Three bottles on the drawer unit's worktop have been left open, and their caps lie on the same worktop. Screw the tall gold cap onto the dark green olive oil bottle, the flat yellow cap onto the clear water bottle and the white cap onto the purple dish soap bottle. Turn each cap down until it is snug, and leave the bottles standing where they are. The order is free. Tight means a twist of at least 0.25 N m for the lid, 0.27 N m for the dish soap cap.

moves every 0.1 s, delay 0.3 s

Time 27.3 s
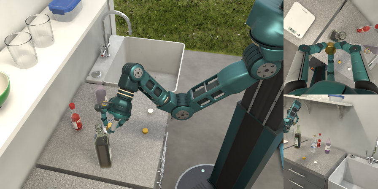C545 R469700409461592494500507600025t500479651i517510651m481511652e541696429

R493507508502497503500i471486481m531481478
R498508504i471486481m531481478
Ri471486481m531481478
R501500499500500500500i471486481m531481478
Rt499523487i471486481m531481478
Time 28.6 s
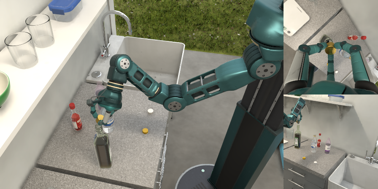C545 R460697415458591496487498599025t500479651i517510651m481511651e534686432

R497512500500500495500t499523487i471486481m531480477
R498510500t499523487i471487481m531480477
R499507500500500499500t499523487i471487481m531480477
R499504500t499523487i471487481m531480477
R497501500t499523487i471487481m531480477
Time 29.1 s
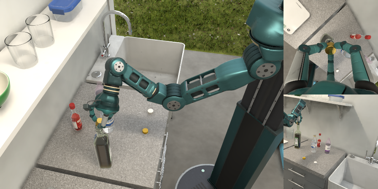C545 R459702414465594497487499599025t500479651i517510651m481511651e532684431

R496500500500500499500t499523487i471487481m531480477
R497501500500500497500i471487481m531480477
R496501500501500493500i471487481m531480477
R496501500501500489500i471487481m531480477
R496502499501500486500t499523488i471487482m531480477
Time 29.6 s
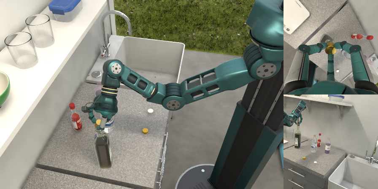C545 R458705414467594496487499599025t500479651i517510651m481511651e532683431

R496502499501500485500t499523488i471487482m531480477
R497503500502500486500t499523488i471487482m531480477
R498503500501500488500t499523488i471487482m531480477
R500503500500500493500t499523488i471487482m531480477
R501502500500500497500t499523488i471487482m531480477
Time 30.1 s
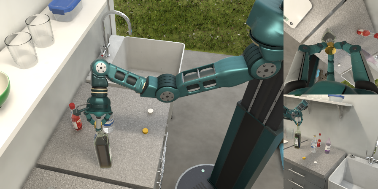C545 R457706414487599498486500599025t500479651i517510651m481511651e524669430

Rt499523488i471487482m532480477
Rt499523488i471487482m532480477
R500501500t499523488i471487482m532480477
Rt499523488i471487482m532480477
Rt499523488i471487482m531480477
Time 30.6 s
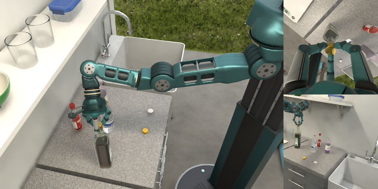C545 R457707414500600499486501599025t500479651i517510651m481511651e520657430

R500501500t499523488i471487482m531480477
R500506500t499523487i471488482m532480476
R500512500501502500500t499523487i471488482m532480476
R500510501501515499500t499523487i471488482m530481478
R501510501500528499500t499523488i471488482m530481479
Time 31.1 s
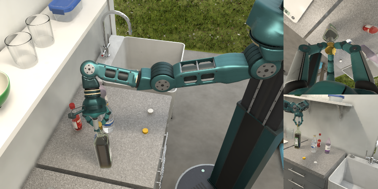C545 R456707414500600499486501599025t500479651i517510651m481511651e520657430

R500511501499537499500t499523488i471488482m530481479
R500510501500543499500t499523488i471488482m530481479
R501510501500546499500i471483480m530483480
R501510500500546499500
R501510500500547499500
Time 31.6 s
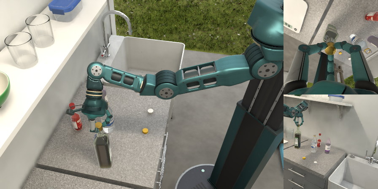C545 R456708414499600499522501598025t500479651i517510651m481511651e524669430

R501510500500547499500
R500510500500539499500
R500510500500520499500
R500510500501506499500
hold
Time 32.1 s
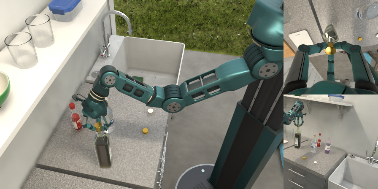C545 R457709414499600499588501547025t500479651i517510651m481511651e531682425

hold
R500505500t500514494i483490491m518490491
R500501500t500501500i498499500m502499500
R500500500t500499500i501500500m499500500
R500500500t500499500i501501500
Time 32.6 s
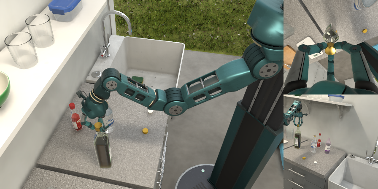C545 R457709414498600500595502531025t500479651i517510651m481511651e531683423

R501499499t500498499i501501499m499500499
R501497499500497500500m499501500
R500496499500481500500t500498499i501501499
R500496500500464500500
R500498500500456500500
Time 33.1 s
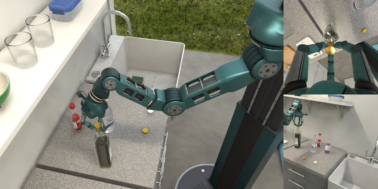C545 R457708414500600500595500531030t500476652i519511651m479512652e531683423

R499499500499455500500t500501500
R499500500499455499500
R500500500500458500500
R500500500500474500500i501500501
R500500500499491500500
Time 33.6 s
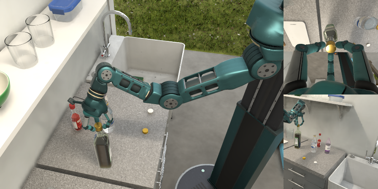C545 R457707414500600500559500580033t500475651i521512651m478513652e527677428

Rt500499501
Rt500498501i501501500m499501500
Rt500499502i500500501m501500501
Rt500502501i498499501m503499501
R500501499t500503501
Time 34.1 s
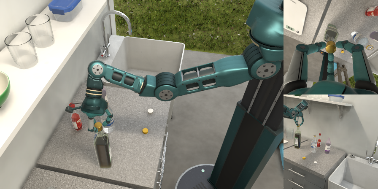C545 R457707414500600499523501597034t500476651i522513652m478513652e524669430

Rt500505500i496498500m504498500
Rt500505500i496497500m505497500
R501500500t500501499i499499499m502499499
R501502500t500510495i487492493m513492493
R500507500t500520489i475486484m525486484
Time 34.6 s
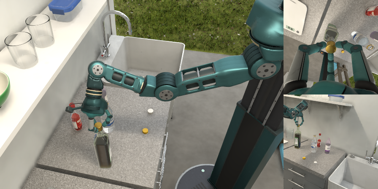C545 R457707414500600499523501597030t500477653i520512653m480512653e524669430

R500510500501503500500t500526485i468481477m532482477
R500510500501519500500t500525487i469482479m531482479
R500510500500536499500m530483480
R500510500500544499500
R500510501500546499500
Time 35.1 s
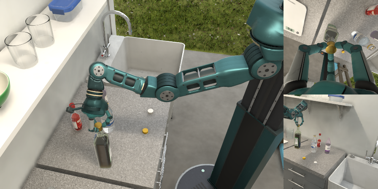C545 R457708414499600500528500596025t500480651i519511651m482510651e524670430

R500510500500547499500
R500510500500543499500
R500510500500527499500
R501510500500510499500
hold
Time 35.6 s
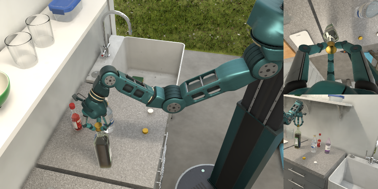C545 R457708414499600500589501546025t500480651i519511651m482510651e530681425

R500510501
R500509501t500518491i476486486m523487486
R501506500t500506498i491495497m509495497
R501502500t500499500i500500501m500500501
R500501500t500499500i501500500m499500500
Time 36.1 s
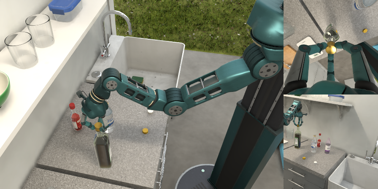C545 R457708414498600500595502531025t500480651i519511651m482510651e531683423

R500500500t500499499i501501499m499501499
R500499500t500499499i501501499m498501499
R500498500500497500500t500498500i502501500
R501498500500481500500
R501498500500464500500t500499500
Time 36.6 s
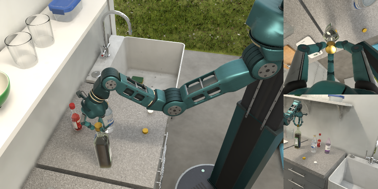C545 R457708414500600500595500531031t500477651i521512652m480511652e531683423

R499499501500457500500
R499499501500455500500i499500500
R499499501500455500500t500499500i501500500m498501500
R500500500499458500500t500498501m498501501
R500500499499474500500t500498501m497502501
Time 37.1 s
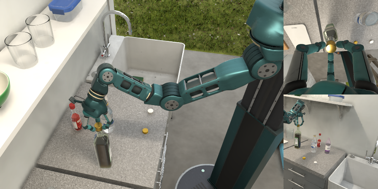C545 R457707414500600500566500575034t500475651i523513652m479512651e529679427

R500499499499491500500t500498501i501501501
hold
R500500501500500500500
hold
hold
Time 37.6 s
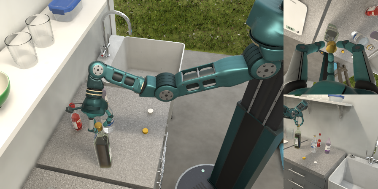C545 R457707414500600499523501597038t500473652i524514652m476514652e524669430

R500501500t500502500i497498499m502499500
R500501501t500504500i495497499m504498500
R500501501t500504500i495497500
Rt500504500i496498500m504498500
Rt500504500i496498500m504498500
R500502500t500499500i501500500m504498500
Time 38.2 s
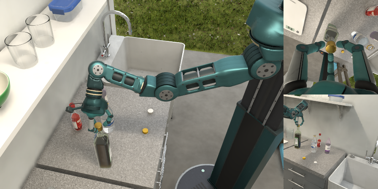C545 R457707414500600499523501597035t500474652i522513652m477513652e524669430

R500506500t500505498i493496497m506496497
R500511500500503500500t500515493i480489489m518489490
R500510500500519500500t500524488i471483481m527485482
R500508500501536499500t500525487i470483480m528484481
R500508500501544499500t500526486i470482479m529483480
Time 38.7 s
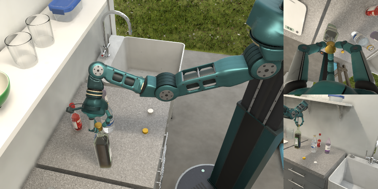C545 R457709414500600499523501597028t500477652i519511652m481511652e524669430

R500507499500546499500m528484481
R500507500500547500500
R499507500500543500500
R499507500500527500500
hold
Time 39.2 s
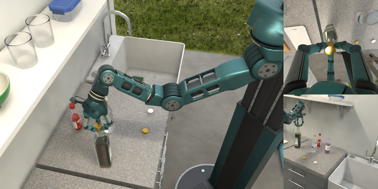C545 R457709414500600500580501560025t500478651i517510651m482510651e529680427

hold
hold
R500504500t500513494i484490492m515491492
R500502500t500499500i499500500m501500500
R499501500500501499500i501500500m499500500
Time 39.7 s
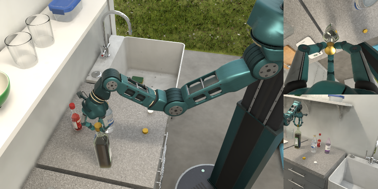C545 R457709414498600499595502531025t500478651i517510651m482510651e532684424

R499500500t500499500i501501500m499501500
R500499500t500499500i501501500m499501500
R500497500500497500500t500498500i501501500m499501500
R500496500500481500500
R500495500500464500500
